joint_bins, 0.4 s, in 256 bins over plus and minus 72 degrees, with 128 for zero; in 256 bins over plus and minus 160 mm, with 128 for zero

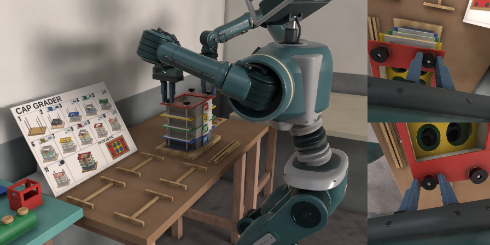R joints 133 42 -126 118 -64 73 149, 386 -178 216, 0 0 -100, 100 4 0, 34. L joints 110 12 -103 84 -70 84 -26, 467 5 215, 0 0 -100, 100 -7 0, 23. Torso joints 333. Base. Camera -259 1159 584, 47 -82 -32, -87 -49 0

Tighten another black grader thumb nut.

120 132 138 129 123 134 46 79 123 129 135 128 122 133 44 34 129 128 128 128
